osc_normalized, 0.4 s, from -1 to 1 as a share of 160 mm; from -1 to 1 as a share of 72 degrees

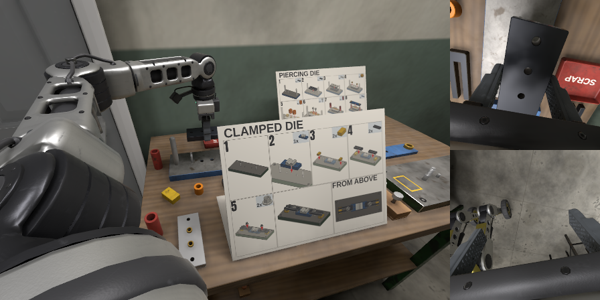R 305 -459 311, 0 0 -100, 0 -100 0, 110. L 396 555 129, 1 1 -100, 46 89 1, 56. Base. Head 52 36. Camera 94 70 462, 50 64 -58, 79 -62 0

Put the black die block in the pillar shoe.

[0.000, 0.000, 0.000, 0.000, 0.000, 0.000, -1.00, -0.088, -0.083, -0.243, 0.000, 0.000, 0.000, 0.17, 0.000, 0.000, 0.000, 0.000, 0.000]
